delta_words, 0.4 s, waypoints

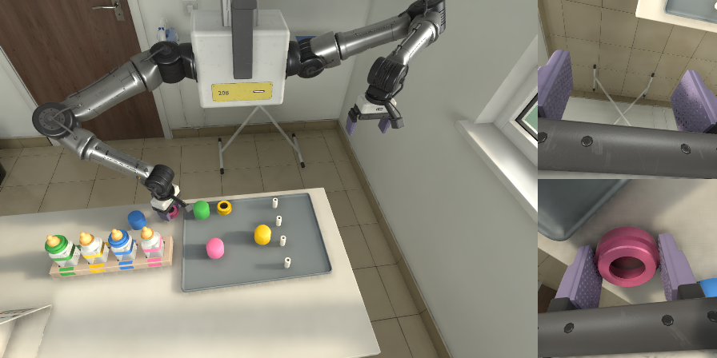R -309 924 632, 0 100 0, -36 0 -93, 54. L 323 571 710, 0 100 0, -99 0 -15, 94. Base. Camera 940, 4 76 65, 100 -5 0

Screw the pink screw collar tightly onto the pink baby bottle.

R right 1 up 42 tipaway 0 close 6 L right 0
